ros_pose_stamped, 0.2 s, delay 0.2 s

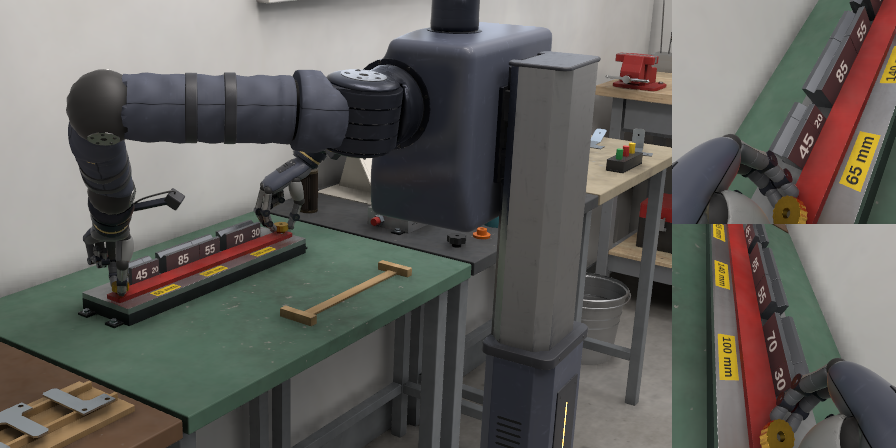R 541 -229 59, 0 0 -100, 63 78 0, 22, tips 14 27 124, 23 65 124, 5 64 124, -10 42 56, -22 42 51. L 564 200 59, -1 0 -100, -79 62 1, 23, tips 14 -27 124, 24 -65 125, 6 -65 125, -10 -43 56, -22 -42 51. Base. Camera -629 1330 689, 53 -79 -31, -83 -56 1
right_pose: {position: {x: 0.5410, y: -0.2287, z: 0.0592}, orientation: {x: -0.333, y: -0.943, z: -0.001, w: 0.002}}
right_gripper: {position: 0.0223}
right_thumb: {thumb_x: 0.0140, thumb_y: 0.0274, thumb_z: 0.1235}
right_index: {index_x: 0.0233, index_y: 0.0650, index_z: 0.1244}
right_middle: {middle_x: 0.0055, middle_y: 0.0643, middle_z: 0.1241}
right_ring: {ring_x: -0.0100, ring_y: 0.0425, ring_z: 0.0560}
right_little: {little_x: -0.0218, little_y: 0.0417, little_z: 0.0508}
left_pose: {position: {x: 0.5642, y: 0.2001, z: 0.0592}, orientation: {x: 0.437, y: -0.899, z: -0.002, w: 0.002}}
left_gripper: {position: 0.0227}
left_thumb: {thumb_x: 0.0143, thumb_y: -0.0271, thumb_z: 0.1241}
left_index: {index_x: 0.0236, index_y: -0.0647, index_z: 0.1251}
left_middle: {middle_x: 0.0058, middle_y: -0.0649, middle_z: 0.1248}
left_ring: {ring_x: -0.0099, ring_y: -0.0425, ring_z: 0.0561}
left_little: {little_x: -0.0219, little_y: -0.0418, little_z: 0.0508}
base: {forward: 0.0000, left: 0.0000, turn_left: 0.000}

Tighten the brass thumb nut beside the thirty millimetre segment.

right_pose: {position: {x: 0.5404, y: -0.2277, z: 0.0589}, orientation: {x: -0.461, y: -0.888, z: -0.001, w: 0.002}}
right_gripper: {position: 0.0071}
right_thumb: {thumb_x: 0.0170, thumb_y: 0.0494, thumb_z: 0.1165}
right_index: {index_x: 0.0223, index_y: 0.0560, index_z: 0.1224}
right_middle: {middle_x: 0.0055, middle_y: 0.0570, middle_z: 0.1213}
right_ring: {ring_x: -0.0101, ring_y: 0.0427, ring_z: 0.0560}
right_little: {little_x: -0.0213, little_y: 0.0413, little_z: 0.0513}
left_pose: {position: {x: 0.5659, y: 0.1999, z: 0.0600}, orientation: {x: 0.309, y: -0.951, z: -0.003, w: 0.002}}
left_gripper: {position: 0.0077}
left_thumb: {thumb_x: 0.0146, thumb_y: -0.0388, thumb_z: 0.1213}
left_index: {index_x: 0.0226, index_y: -0.0586, index_z: 0.1230}
left_middle: {middle_x: 0.0058, middle_y: -0.0594, middle_z: 0.1239}
left_ring: {ring_x: -0.0101, ring_y: -0.0430, ring_z: 0.0560}
left_little: {little_x: -0.0216, little_y: -0.0418, little_z: 0.0507}
base: {forward: 0.0001, left: 0.0000, turn_left: 0.000}
